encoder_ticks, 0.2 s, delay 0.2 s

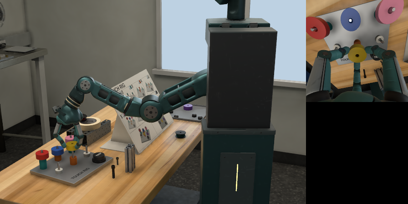R joints -91 55 64 13 -82 162, 48 609 106, 1 -1 -100, 36 -93 1, 43, tips 0 -30 152, 27 16 152, -25 14 152. Torso joints 576. Base. Camera -1499 217 780, 95 5 -31, 4 -100 -1
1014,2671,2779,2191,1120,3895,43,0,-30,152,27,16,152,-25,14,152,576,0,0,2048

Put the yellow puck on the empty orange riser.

1016,2655,2761,2193,1152,3886,29,0,-16,147,11,5,145,-8,6,145,576,0,0,2048
